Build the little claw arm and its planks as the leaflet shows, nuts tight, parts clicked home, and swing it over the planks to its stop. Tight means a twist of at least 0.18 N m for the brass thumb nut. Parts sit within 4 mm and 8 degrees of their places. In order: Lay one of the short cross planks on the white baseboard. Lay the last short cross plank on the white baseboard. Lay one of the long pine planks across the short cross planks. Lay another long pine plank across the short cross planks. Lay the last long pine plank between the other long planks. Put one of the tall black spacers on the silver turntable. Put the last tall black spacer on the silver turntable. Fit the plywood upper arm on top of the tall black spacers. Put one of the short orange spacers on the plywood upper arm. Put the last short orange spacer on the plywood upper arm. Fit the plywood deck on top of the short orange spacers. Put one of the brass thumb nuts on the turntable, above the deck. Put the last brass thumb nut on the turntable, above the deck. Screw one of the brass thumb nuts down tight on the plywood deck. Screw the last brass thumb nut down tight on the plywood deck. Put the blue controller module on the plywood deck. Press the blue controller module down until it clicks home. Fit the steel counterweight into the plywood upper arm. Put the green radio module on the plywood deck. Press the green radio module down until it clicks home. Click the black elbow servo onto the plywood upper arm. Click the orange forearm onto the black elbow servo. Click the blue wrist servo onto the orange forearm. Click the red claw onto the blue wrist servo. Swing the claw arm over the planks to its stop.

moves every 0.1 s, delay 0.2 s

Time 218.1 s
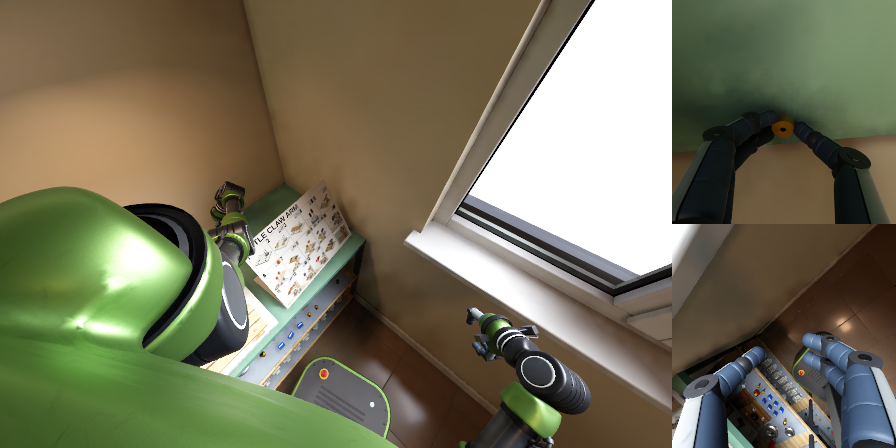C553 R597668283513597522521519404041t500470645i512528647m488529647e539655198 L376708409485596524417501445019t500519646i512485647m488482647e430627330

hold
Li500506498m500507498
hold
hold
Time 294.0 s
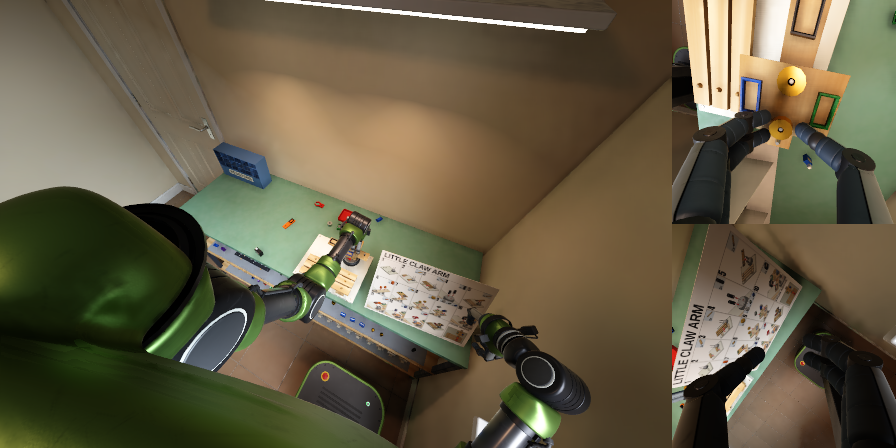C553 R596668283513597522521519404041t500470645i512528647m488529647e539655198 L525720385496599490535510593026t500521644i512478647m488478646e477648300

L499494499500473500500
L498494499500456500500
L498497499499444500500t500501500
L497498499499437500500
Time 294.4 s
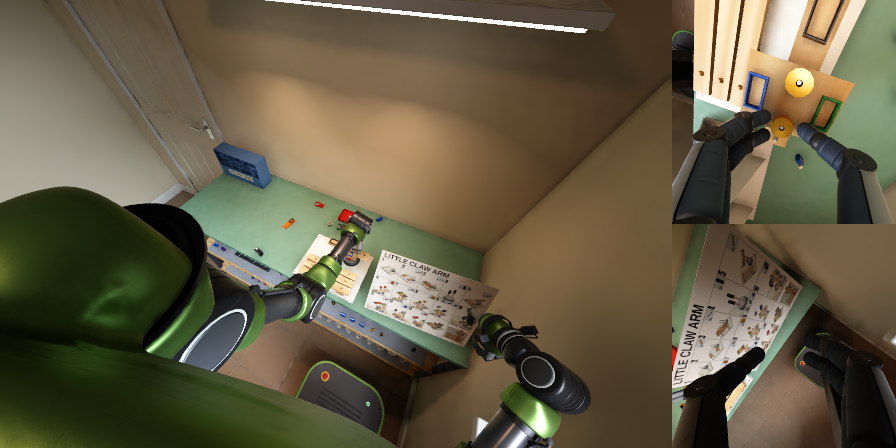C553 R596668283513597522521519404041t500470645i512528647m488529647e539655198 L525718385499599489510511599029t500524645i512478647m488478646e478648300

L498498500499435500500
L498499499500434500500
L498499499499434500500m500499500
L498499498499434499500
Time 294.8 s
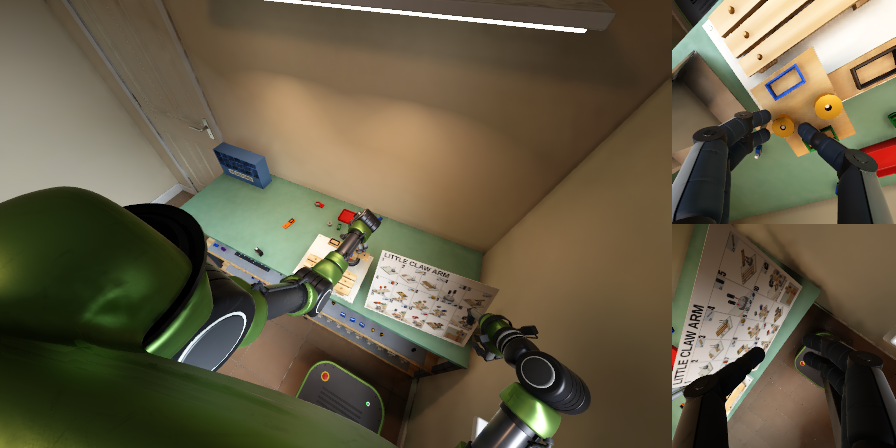C553 R596668283513597522521519404041t500470645i512528647m488529647e539655198 L524718385508599490440512579029t500524645i512477647m488478646e483645305

L498499498499434499500
L498499497499434499500
L499499497499434499500
L499499497500434499500
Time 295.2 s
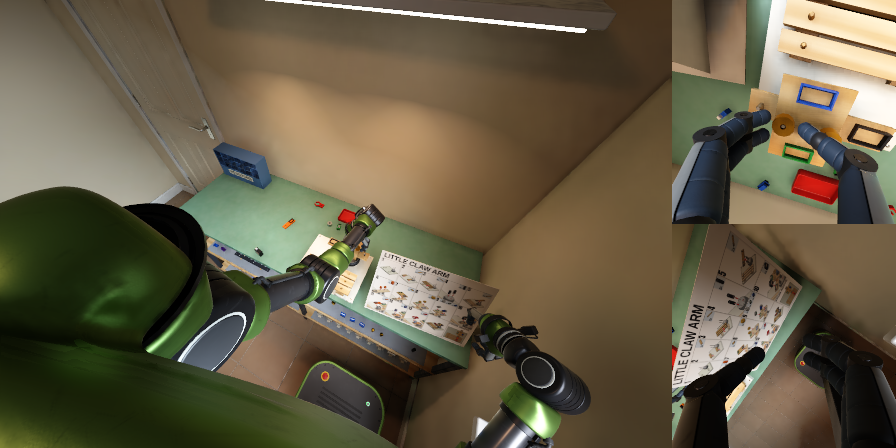C553 R596668283513597522521519404041t500470645i512528647m488529647e538655198 L524718384514599499402514512029t500524645i512477647m488477647e487639312

L500498497500434499500
L500499497500435500500
L500498497500435500500
L500499498499434500500
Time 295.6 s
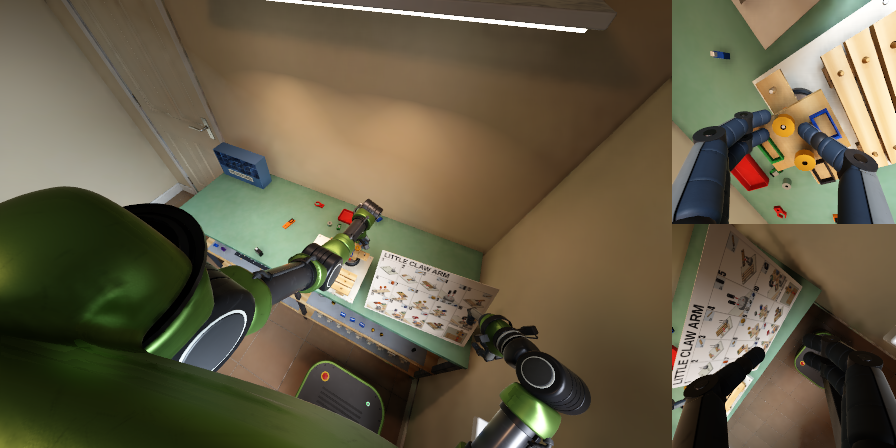C553 R596668283513597522521519404041t500470645i512528647m488529647e538655198 L524718384513599509416516447029t500524645i512477647m488477647e488636317

L501499498499434499500
L501499499499434499500
L501499499499434500500
L501499500499434499500
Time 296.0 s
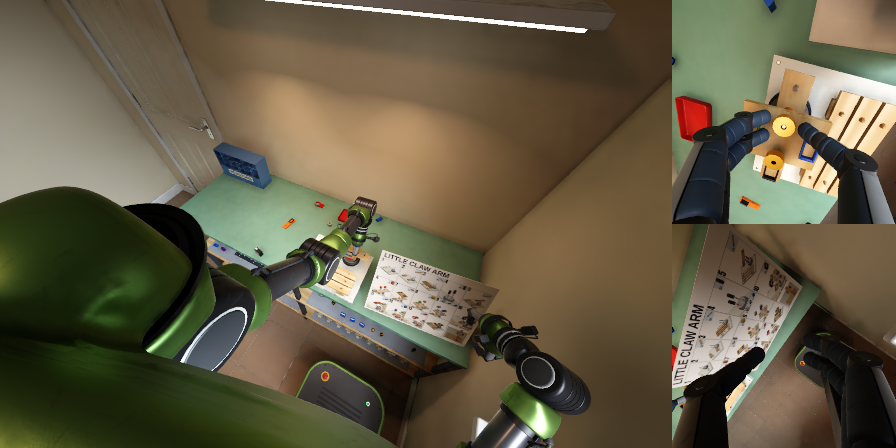C553 R596668283513597522521519404041t500470645i512528647m488529647e538655198 L525718383502599515487515402029t500524645i512477647m488477647e486634320

L501499500498434499500
L501499499498434498500
L501499500499434498500
L500499500499434498500
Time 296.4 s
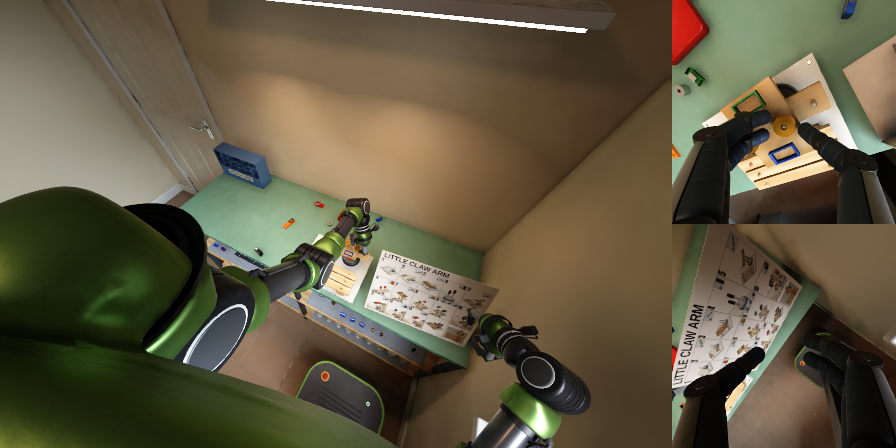C553 R596668283513597522521519404041t500470645i512528647m488529647e538655198 L525718384491599511561514422029t500524645i512477647m488477647e482638317

L500499500500434498500
L500499501500435498500
L499500500500435498500
L499499501501434498500
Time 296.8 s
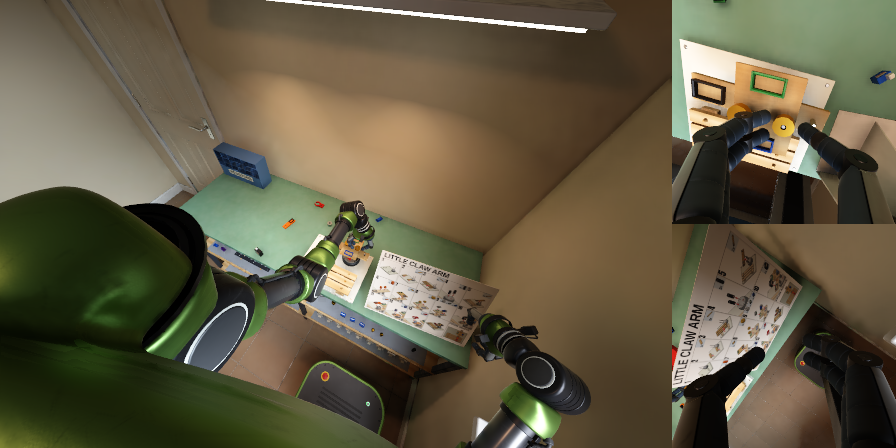C553 R596668283513597522521519404041t500470645i512528647m488529647e539655198 L525718384488599501598512488029t500524645i512477647m488477647e478644309

L499500500501435499500
L500502501502443499500
L500505500501454499500t500497501i500504500m500504500
L500504500501471500500t500496501i500505500m500505500
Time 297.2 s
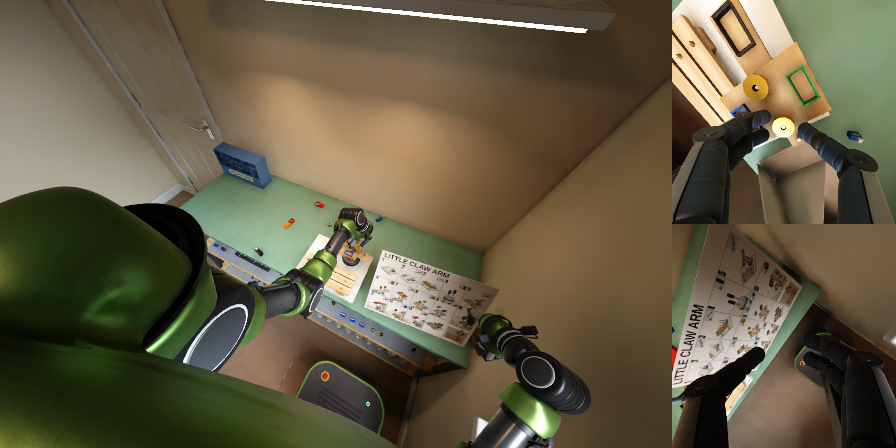C553 R596668283513597522521519404041t500470645i512528647m488529647e539655198 L525719385492599493580511559029t500524645i512477647m488477647e476648302

Li500505500m500505500
Lt500495500i500505500m500505500
Lt500494500i500505500m500500499
L500500499500500500500t500494500i500501500m500499500
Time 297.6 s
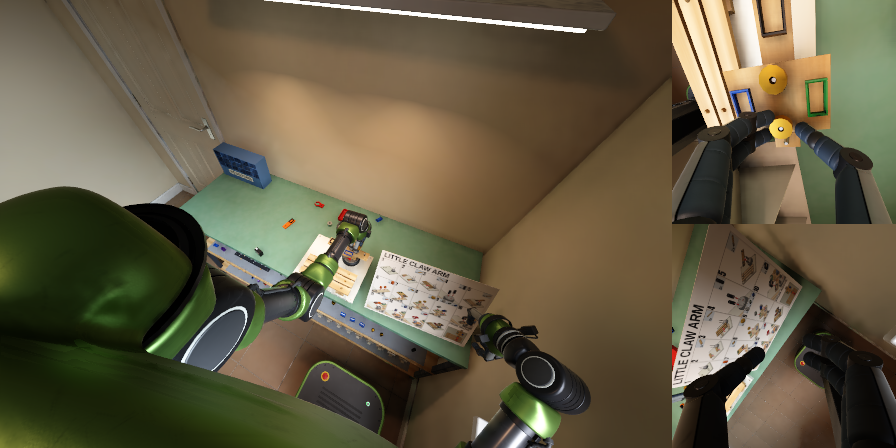C553 R596668283513597522521519404041t500470645i512528647m488529647e539655198 L525719385494599492563510577022t500520646i512482647m488480647e476648301

L500500499t500499500i500501500m500501500
Lt500491496i500508497m500510498
Lt500483491i500517493m500518494
Lt500476487i500522490m500522491
L499499499500502500500i500520491
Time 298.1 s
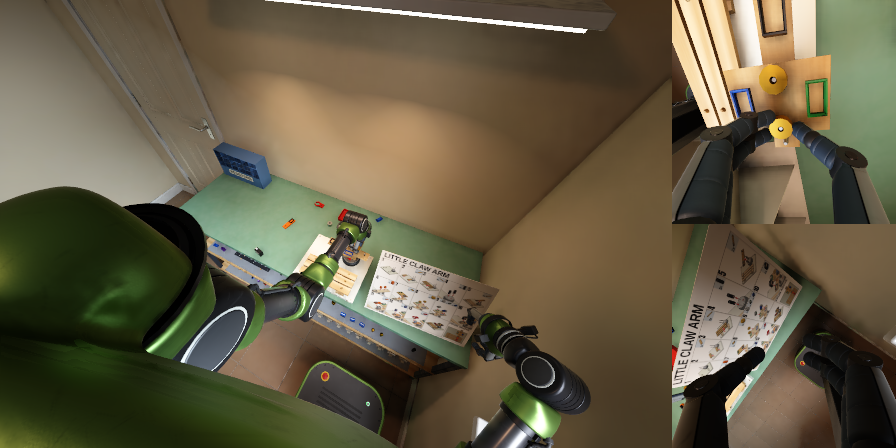C553 R596668283513597522521519404041t500470645i512528647m488529647e539655198 L525720385494599492562510577016t500516645i512483647m488482647e476648301

L500499499500511500500m500519492
L500499498500522500500t500478489i500520492
L500499498500537500500
L500499497500548500500
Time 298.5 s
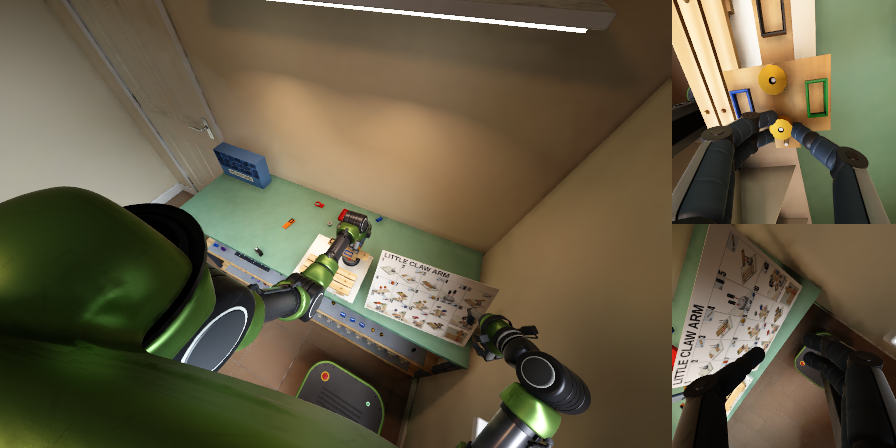C553 R596668283513597522521519404041t500470645i512528647m488529647e538655198 L525720385493599492567511573014t500515644i512485646m488483646e476648301

L500499497500556499500
L499499497500557499500
L499499497500551499500
L499499498500542499500
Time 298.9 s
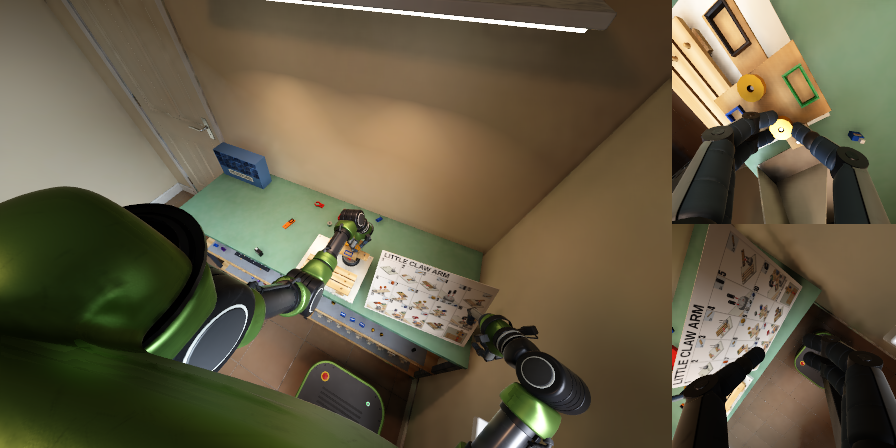C553 R596668283513597522521519404041t500470645i512528647m488529647e538655198 L525720384490599497596511526013t500515644i512485646m488484646e476646306

L499499498499535500500
L499499498499533500500
L499499498499532500500
L498499498500532500500
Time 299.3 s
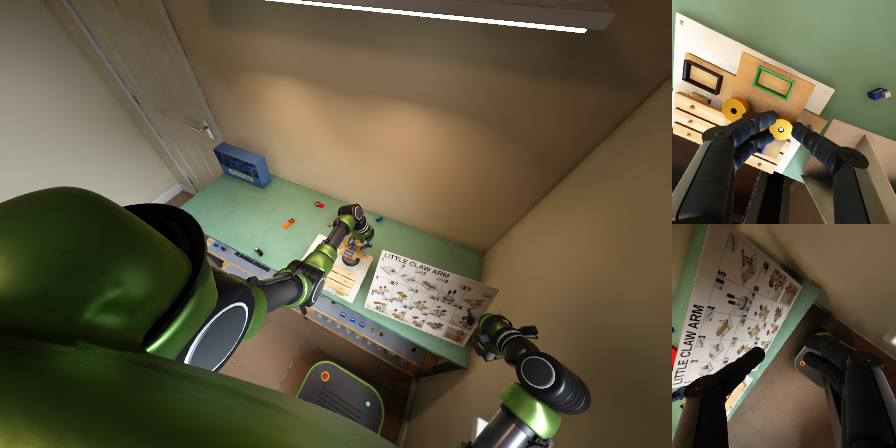C553 R596668283513597522521519404041t500470645i512528647m488529647e538655198 L525720384490599503597510477013t500515644i512485646m488484646e478643311

L498499498500532500500
L498499498500532500500
L498499499500532500500
L498499499499532500500
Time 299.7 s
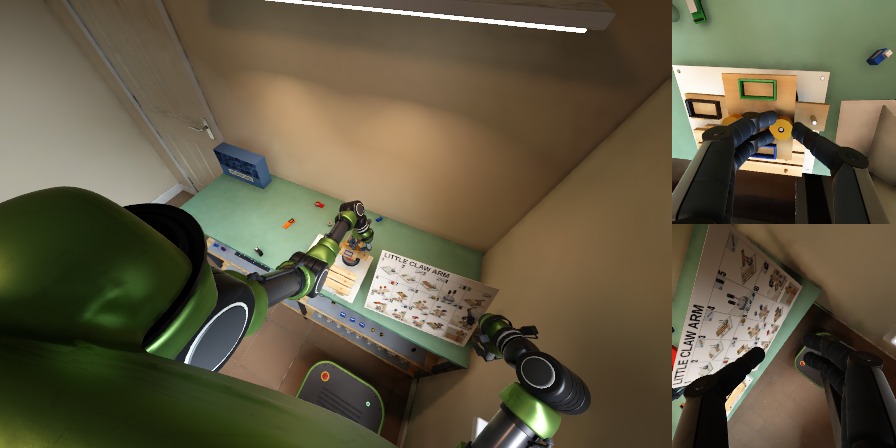C553 R596668283513597522521519404041t500470645i512528647m488529647e538655198 L525720384492599506581510442013t500515644i512485646m488484646e480640315

L498499499499532500500
L498499499500532500500
L498499499500532501500
L498499499500532501500
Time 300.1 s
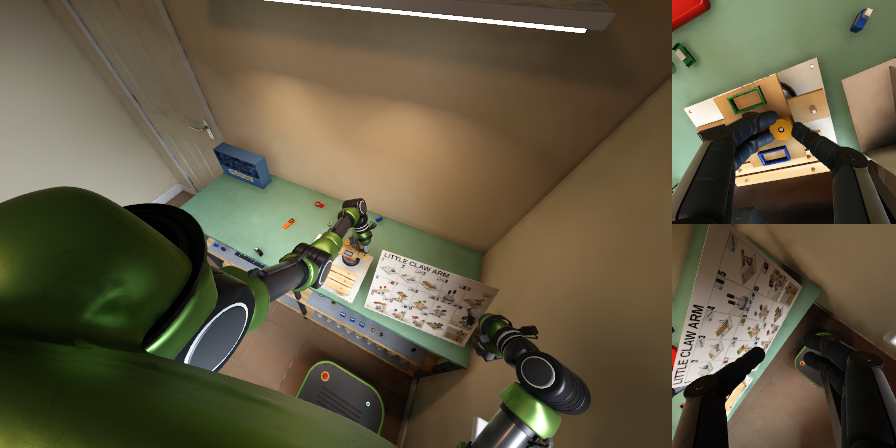C553 R596668283513597522521519404041t500470645i512528647m488529647e538655198 L525720384495600508553510416013t500515644i512485646m488484646e483635320

L498499499500532501500
L498499500500532500500
L498499500500532500500
L498499500500532500500
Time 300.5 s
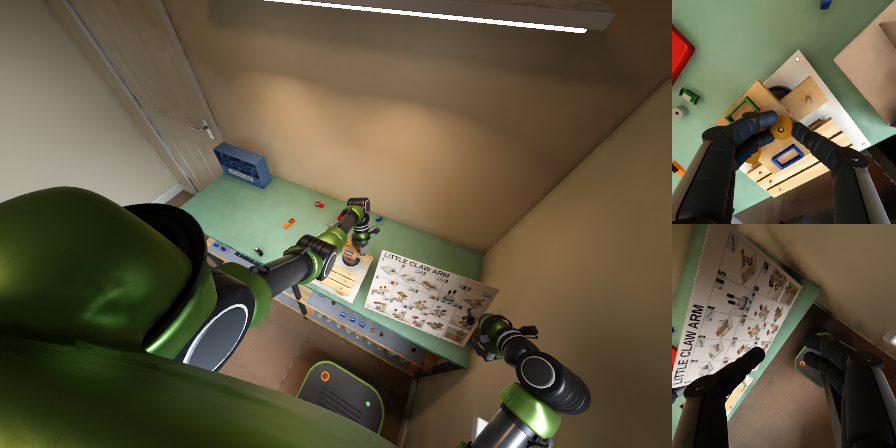C553 R596668283513597522521519404041t500470645i512528647m488529647e538655198 L525720383498599510518510402013t500515644i512485646m488484646e486632323

L498498500500532500500
L498498500500532500500
L498499500501533500500
L498499500501533501500
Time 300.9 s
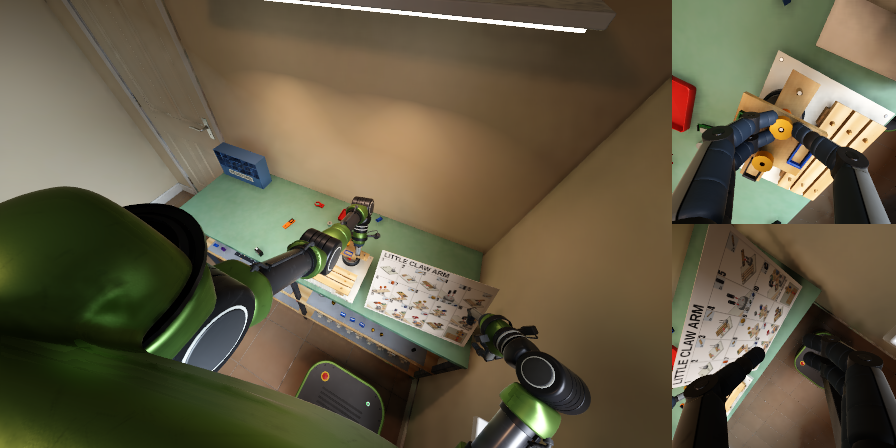C553 R596668283513597522521519404041t500470645i512528647m488529647e538655198 L525720383502600510485510402014t500515644i512485646m488484646e489629325

L498499500501533501500
L498499501500532501500
L498499501500532500500
L499498501500531500500
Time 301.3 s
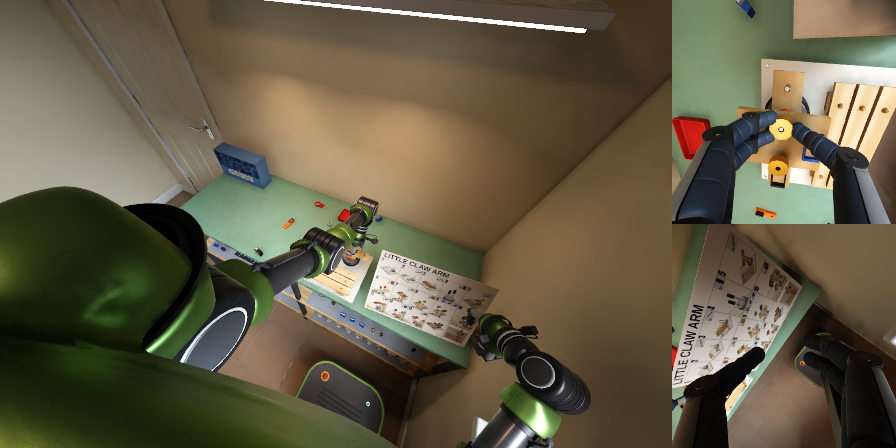C553 R596668283513597522521519404041t500470645i512528647m488529647e538655198 L524720384505599508445510417014t500515644i512485646m488484646e491628325

L499499500501526500500
L499499500501519500500
L499499500501513500500
L499498500500511500500
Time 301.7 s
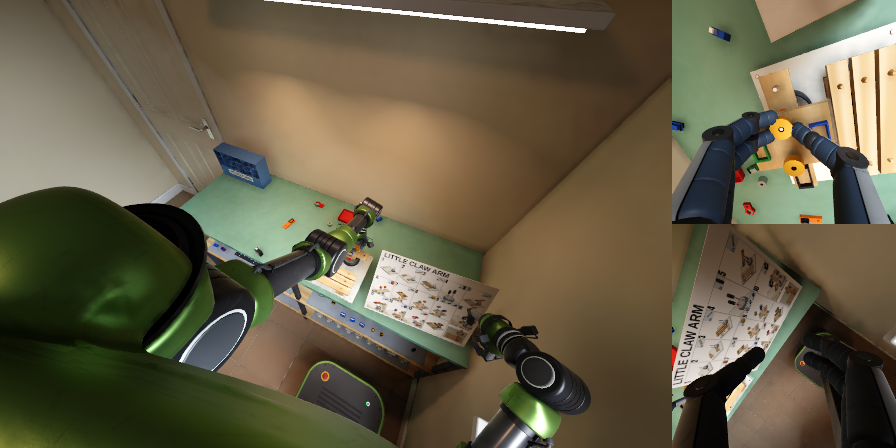C553 R596668283513597522521519404041t500470645i512528647m488529647e538655198 L524720384508600506420510440014t500515644i512485646m488484646e492630322

L499499500500511500500t500478490i500521491
L499499500500511500500
L499499500501511500500
L499499500501511500500
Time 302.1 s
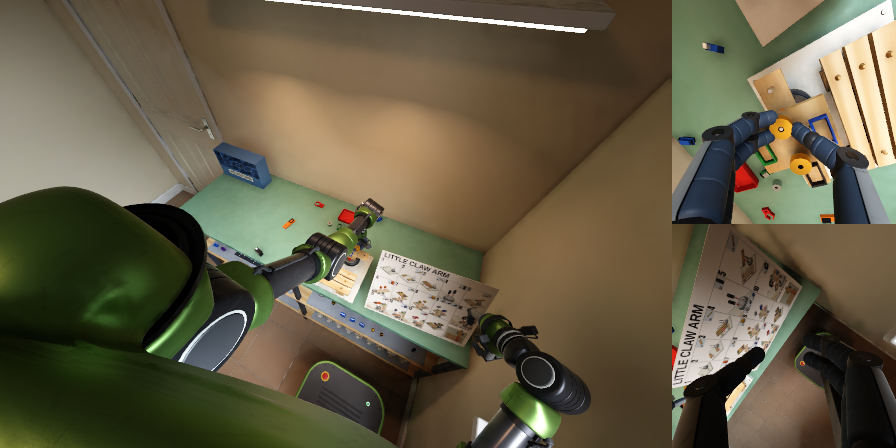C553 R596668283513597522521519404041t500470645i512528647m488529647e538655198 L524720384509600504413510451014t500515644i512484647m488484646e492631321

L499499500501512500500
L499499500500512500500
L499499499500497500500
hold
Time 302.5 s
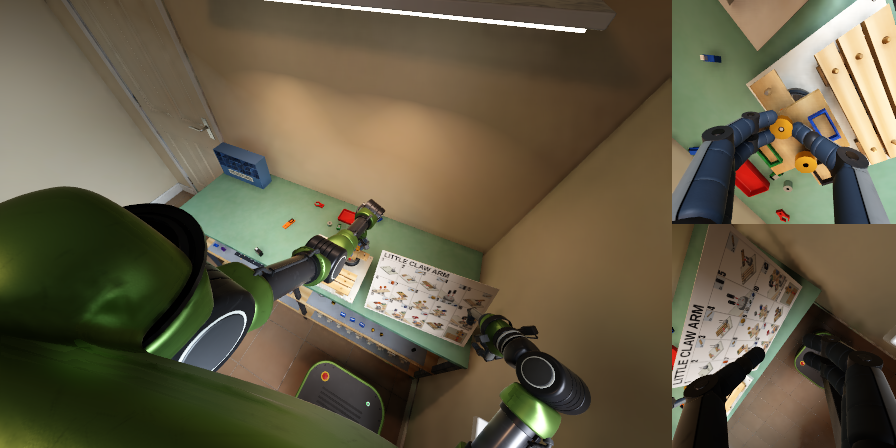C553 R596668283513597522521519404041t500470645i512528647m488529647e538655198 L524720384509599504408510463014t500515645i512484647m488484646e491632320

hold
hold
hold
Lt500489496i500511496m500509497
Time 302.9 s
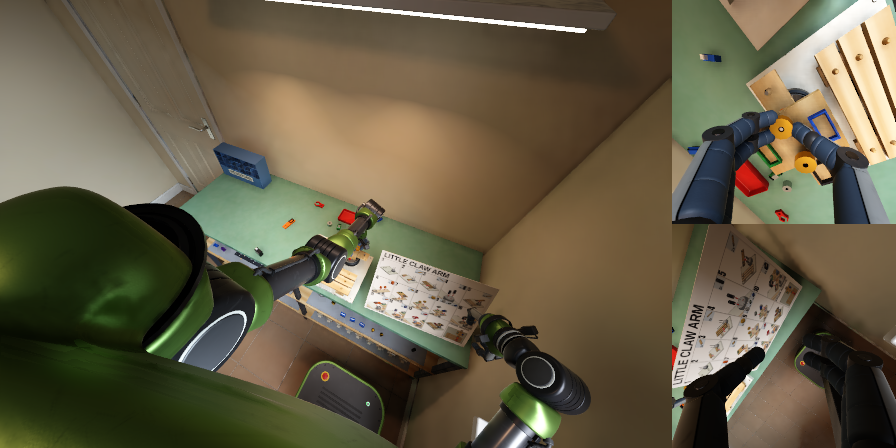C553 R596668283513597522521519404041t500470645i512528647m488529647e538655198 L524720384509600504410510458014t500515645i512485647m488484646e491631320

L499498500501498499500t500499500i500501500m500501500
L500496500501487499500t500502500i500499500m500499500
L500494499501474499500t500502500i500497500m500497500
L500494499501458499500t500503499i500496499m500497499
L500496498501446499500t500506500i500492500m500494500
L500498497501439499500t500507500
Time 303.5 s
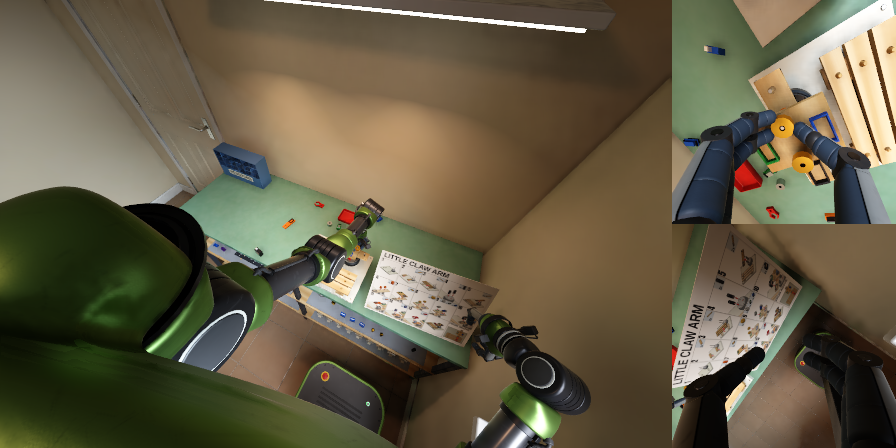C553 R596668283513597522521519404041t500470645i512528647m488529647e538655198 L524719384509599507419511443020t500519645i512482647m488482646e491631321

L501499497502437499500i500496500
L501499497502436499500t500502500m500498500
L501499498502436499500
L501499499502436499500
